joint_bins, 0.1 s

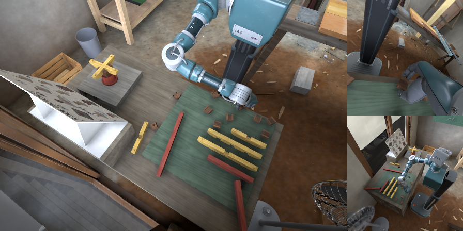R joints 67 6 -98 101 99 -68 -71, 253 161 873, 3 3 -100, -94 34 -2, 30, tips 15 24 124, 24 69 126, 7 68 125, -10 40 64, -21 39 57. Torso joints 743. Base. Camera 862 174 1707, -38 -28 -88, -59 81 0

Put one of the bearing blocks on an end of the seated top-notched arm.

130 128 130 130 129 126 130 40 128 129 128 128 127 128 128 127 128 128 128 127 128 128 128 128 128 128 128
